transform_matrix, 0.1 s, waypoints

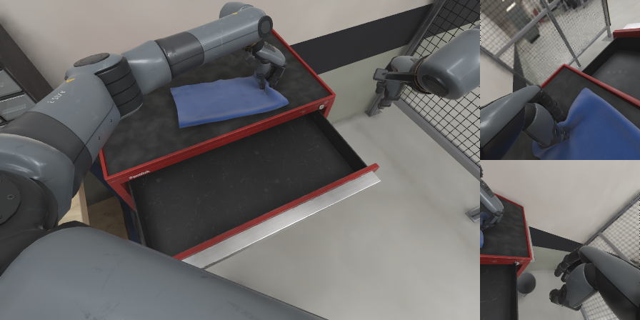R 635 -141 1093, 14 1 -99, 99 6 14, 25, tips 17 26 124, 25 68 125, 6 67 125, -14 68 121. L 714 147 979, -4 5 -100, -58 81 6, 5, tips 16 -29 124, 24 -51 125, 6 -50 126, -13 -48 121. Camera 114 24 1502, 50 18 -84, 34 -94 0
right matrix: -0.059 0.988 0.141 0.635 0.998 0.058 0.011 -0.141 0.003 0.141 -0.990 1.093; gripper: 0.025; thumb: 0.017 0.026 0.124; index: 0.025 0.068 0.125; middle: 0.006 0.067 0.125; ring: -0.014 0.068 0.121
left matrix: -0.811 -0.584 -0.035 0.714 -0.585 0.809 0.052 0.147 -0.002 0.063 -0.998 0.979; gripper: 0.005; thumb: 0.016 -0.029 0.124; index: 0.024 -0.051 0.125; middle: 0.006 -0.050 0.126; ring: -0.013 -0.048 0.121

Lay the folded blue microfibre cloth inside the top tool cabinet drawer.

right matrix: -0.058 0.988 0.140 0.636 0.998 0.057 0.011 -0.140 0.003 0.141 -0.990 1.092; ring: -0.015 0.067 0.122
left matrix: -0.807 -0.589 -0.038 0.712 -0.590 0.806 0.047 0.152 0.002 0.060 -0.998 1.011; gripper: 0.000; thumb: 0.018 -0.049 0.118; index: 0.023 -0.042 0.121; middle: 0.006 -0.042 0.122
